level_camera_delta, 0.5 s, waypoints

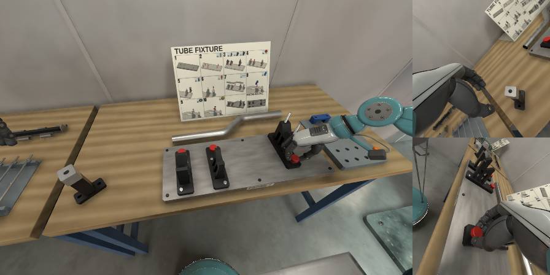R 292 423 293, 2 100 0, -96 2 28, 20, tips 14 29 124, 21 65 125, 4 62 125. L -409 239 175, 0 100 0, 0 0 -100, 47, tips 15 -16 125, 24 -77 126, 6 -78 125. Base. Camera 1337, 0 75 67, 100 0 0

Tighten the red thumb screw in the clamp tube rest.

R499500499500493501505t499497500i500502500m500503500 L500500500500500500501t500501500i500500500m500500500 B500500500
